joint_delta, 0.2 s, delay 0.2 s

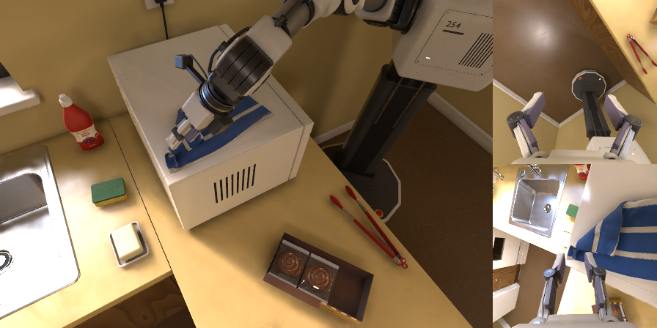R joints 124 24 37 -43 -68 108, 698 -627 359, 13 -53 -84, -84 39 -37, 34. L joints 155 0 86 0 -69 0, 564 248 400, 0 0 -100, 0 -100 0, 96. Torso joints 774. Camera 1034 -418 844, -54 -12 -84, -27 96 4

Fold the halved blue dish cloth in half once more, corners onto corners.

R595575608581565659500 L500501500500500500500
